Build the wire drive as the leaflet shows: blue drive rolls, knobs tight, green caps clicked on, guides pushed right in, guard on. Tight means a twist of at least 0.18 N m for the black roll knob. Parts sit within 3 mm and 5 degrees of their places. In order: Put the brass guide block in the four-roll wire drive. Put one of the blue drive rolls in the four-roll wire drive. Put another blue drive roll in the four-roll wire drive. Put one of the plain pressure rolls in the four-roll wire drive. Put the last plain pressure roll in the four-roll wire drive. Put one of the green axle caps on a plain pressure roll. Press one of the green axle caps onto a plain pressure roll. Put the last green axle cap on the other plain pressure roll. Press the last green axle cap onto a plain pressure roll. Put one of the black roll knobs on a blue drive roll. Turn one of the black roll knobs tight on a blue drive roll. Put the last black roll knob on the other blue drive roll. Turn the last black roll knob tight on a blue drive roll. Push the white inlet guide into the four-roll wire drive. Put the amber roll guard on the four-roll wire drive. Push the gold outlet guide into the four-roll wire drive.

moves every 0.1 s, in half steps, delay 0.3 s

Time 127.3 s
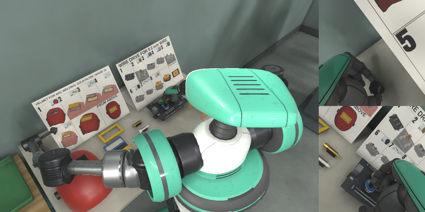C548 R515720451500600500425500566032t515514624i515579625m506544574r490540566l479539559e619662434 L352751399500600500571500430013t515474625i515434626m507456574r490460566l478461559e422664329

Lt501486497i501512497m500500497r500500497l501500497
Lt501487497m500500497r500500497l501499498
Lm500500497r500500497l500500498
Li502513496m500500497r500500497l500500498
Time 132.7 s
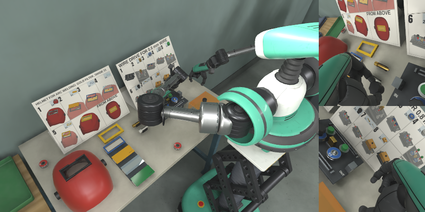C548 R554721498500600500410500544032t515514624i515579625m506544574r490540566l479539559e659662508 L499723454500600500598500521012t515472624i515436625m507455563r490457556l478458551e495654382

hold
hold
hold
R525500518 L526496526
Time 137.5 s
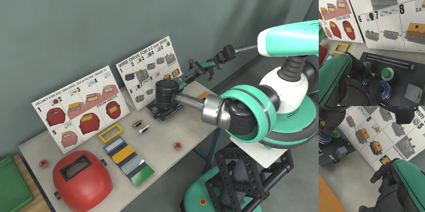C548 R565721506500600500410500544032t515514624i515579625m506544574r490540566l479539559e670661508 L522732479500600500599500489011t516472624i515435625m507455563r490457556l478458551e505659404

L498500502500610498500e473472422
L500502500500608498500
L500502500500606498500e489464459
L500502500502588498500e497458484
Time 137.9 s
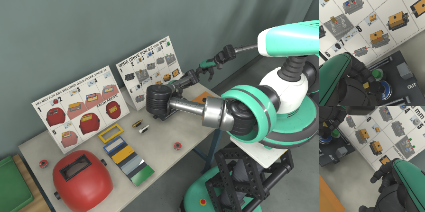C548 R564720506500600500410500544032t515514624i515579625m506544574r490540566l479539559e670661508 L521732480500600499564499423012t516472624i515436626m507455563r490457556l478458551e498653389

L500502502502568498500
L500502502500556498500t500487496
L498502502500552498500e503490510
L498502502500554498500e498528496
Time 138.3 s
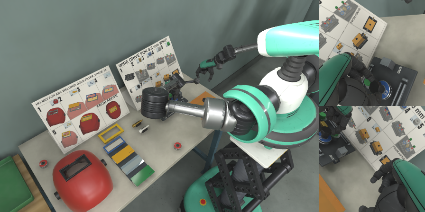C548 R564721506500600500410500544032t515514624i515579625m506544574r490540566l479539559e670661508 L522732479499600499502499400011t516472624i515435626m507455563r490457556l478458551e497645384

L498502502500558498500e495564486
L498502500500560498500e499580490
L500502500500564498500e506580502
L500502500500582500500e514570527
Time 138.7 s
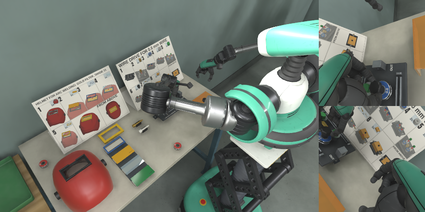C548 R565721506500600500410500544032t515514624i515579625m506544574r490540566l479539559e670661508 L522732480499600500465499406012t516473624i516436626m507455563r490457556l478458551e496649384

L500502500500600500500
L500502502498608498500
L500502502498610498500
L500502500498612498500
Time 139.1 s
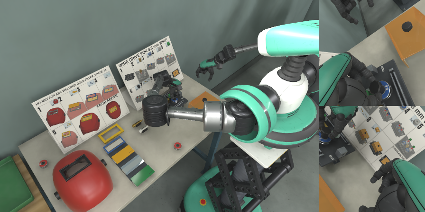C548 R565721506500600500410500544032t515514624i515579625m506544574r490540566l479539559e670661508 L522732480499600500423499436012t516472624i516436626m507455563r490457556l478458551e499663388

L502502500498612500500e563498610
L502502500498610500500
L502500500498600500500e568486590
L502500500496564500500t498487497
